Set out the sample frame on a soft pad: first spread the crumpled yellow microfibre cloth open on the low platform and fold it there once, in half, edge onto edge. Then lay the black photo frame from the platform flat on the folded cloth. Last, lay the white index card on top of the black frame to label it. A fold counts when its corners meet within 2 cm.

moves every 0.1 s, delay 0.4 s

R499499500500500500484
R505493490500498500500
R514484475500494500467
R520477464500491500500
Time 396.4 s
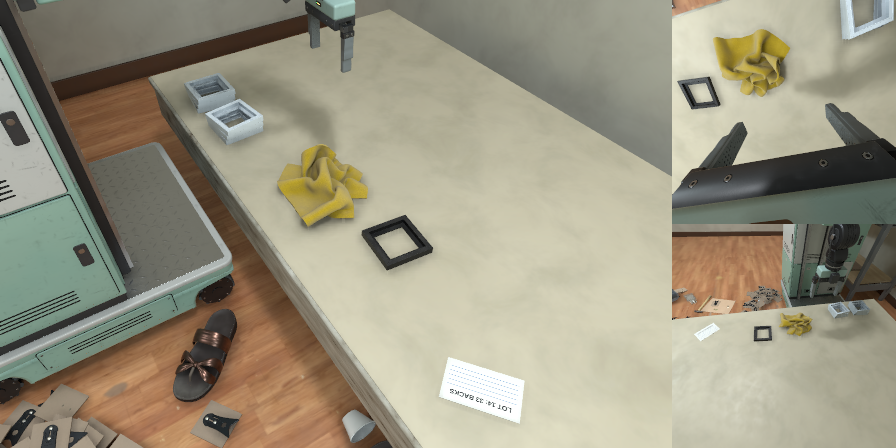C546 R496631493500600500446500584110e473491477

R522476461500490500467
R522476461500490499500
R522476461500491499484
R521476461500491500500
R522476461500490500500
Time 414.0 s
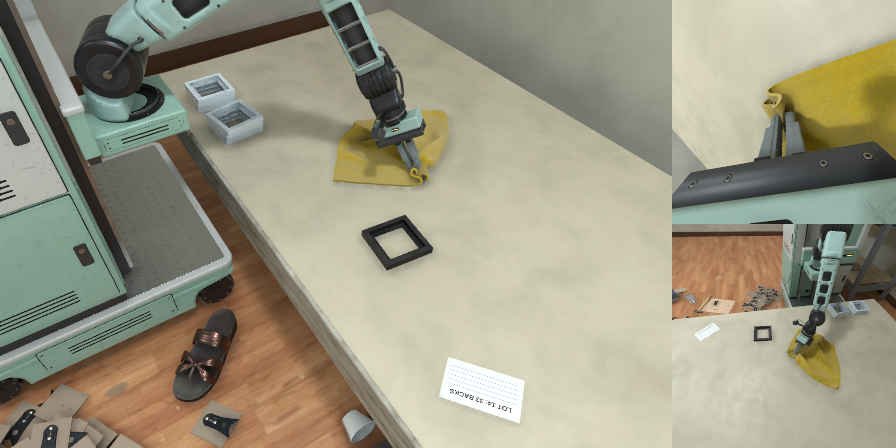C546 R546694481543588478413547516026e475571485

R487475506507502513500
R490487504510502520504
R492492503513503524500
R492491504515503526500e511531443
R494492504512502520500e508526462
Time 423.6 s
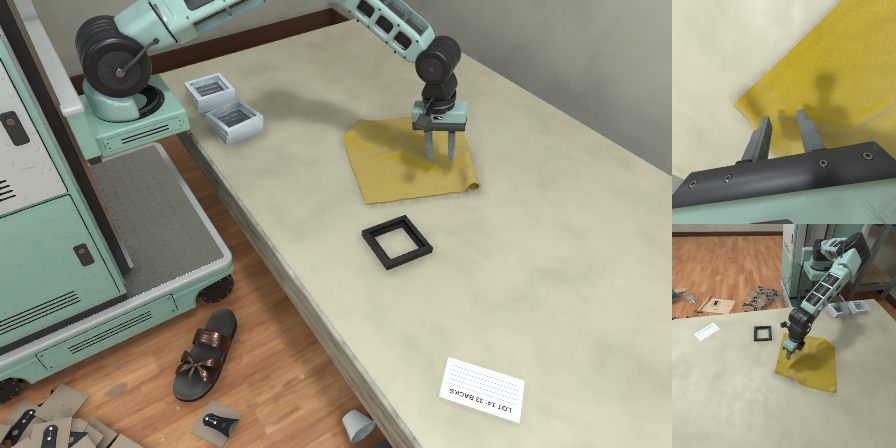C546 R557682478507600498404507528036e479591505

hold
hold
R484499514500503500500
R469499529500505500500
R462499538500506500500
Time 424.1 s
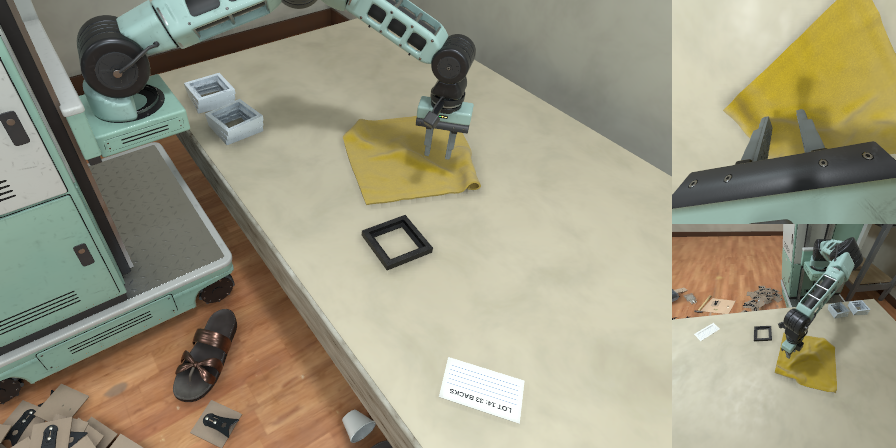C546 R556682478501600500404501528036e480592502

R461500536500506500500
R461500537500506500500
R461500537500507500500e472481529
R461500537500507501500e472482526
R461500537500506501500
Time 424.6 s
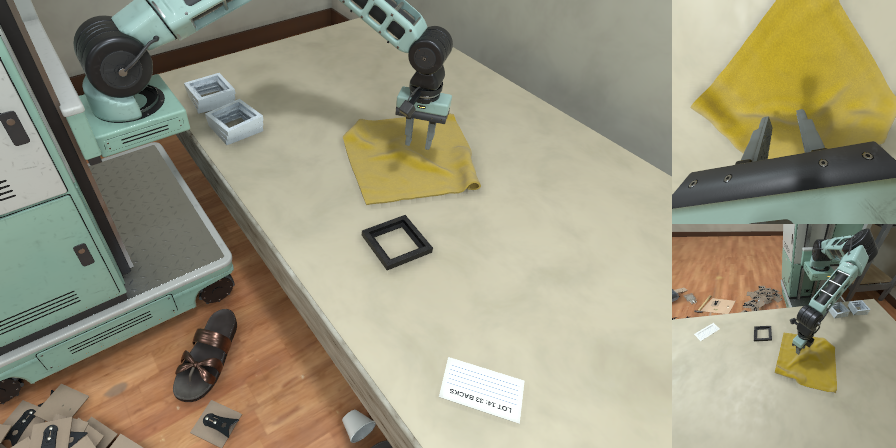C546 R540682493501600500407501536036e471584516

R461501537500506500500
R462503536500506500500
R464510534500505500500
R468518530500503500500
R480514518
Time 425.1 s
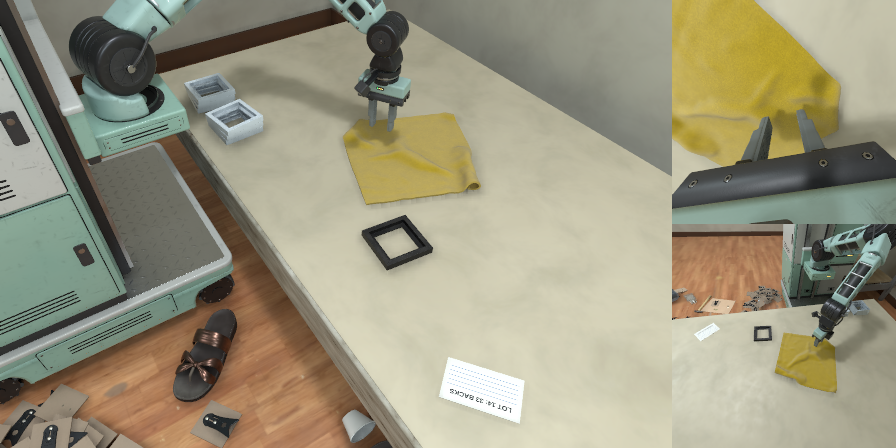C546 R520683512501600500412501547036e455575530

R493505506
hold
hold
hold
hold
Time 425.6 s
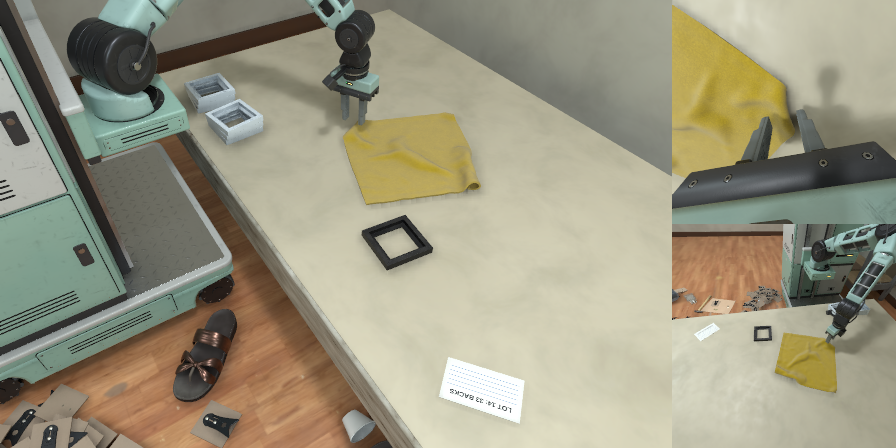C546 R509689522501600500414501550036e446575538

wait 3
R500512498
R500523497
R499523497e511513498
R499514499500501500500e508508498
R499506500
hold
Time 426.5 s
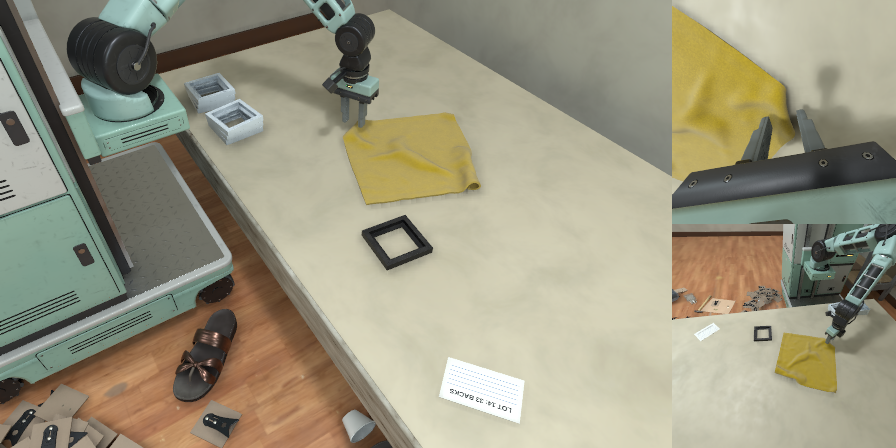C546 R510694522501600500414501550036e448578539

hold
R499502500500500501465
hold
hold
hold
hold
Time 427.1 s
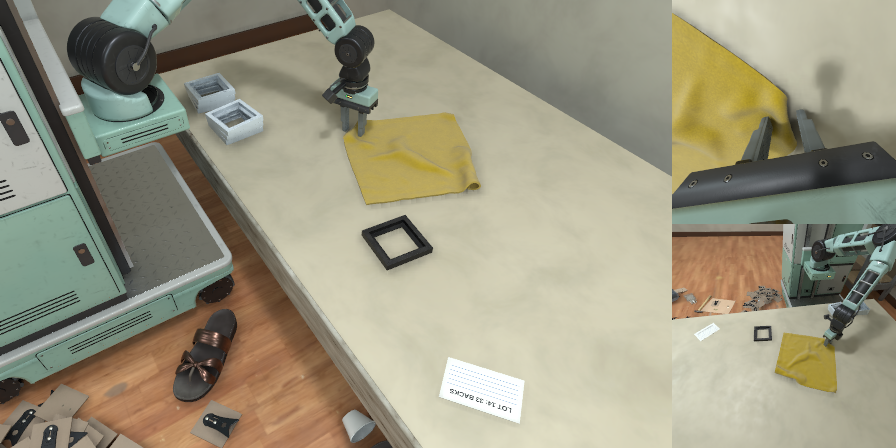C546 R510697521501600500414501551036e450579538

hold
hold
hold
hold
R496488502506499510500
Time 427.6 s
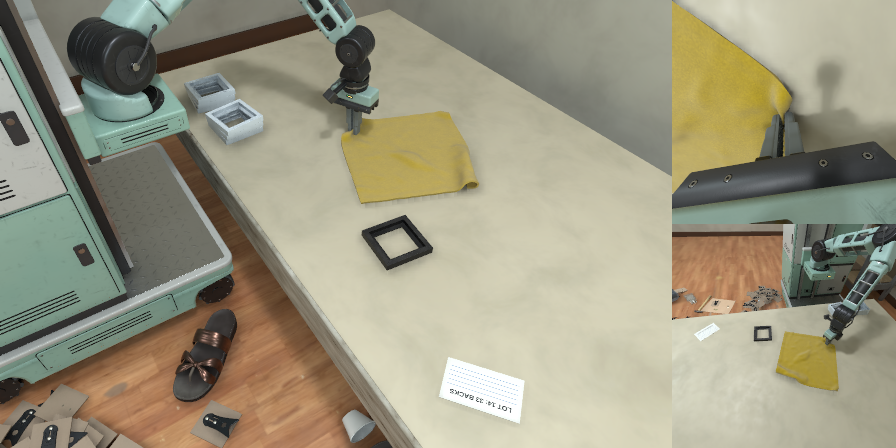C546 R510697521501600500414501551005e450579538

R493474503512499521500
R491470503516500526500
R487476504516499526500
R485483505516498526500
R483488506515497527500
R482492506515497527500
R480494506514497525500
